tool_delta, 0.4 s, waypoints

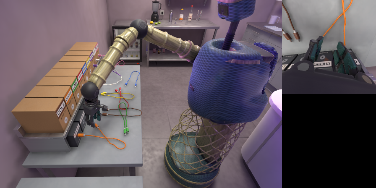R -276 675 615, -12 99 5, -41 0 -91, 44. Base. Camera 1637, 0 61 79, 100 -1 0

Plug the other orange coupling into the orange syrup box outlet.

R498467530506501544500
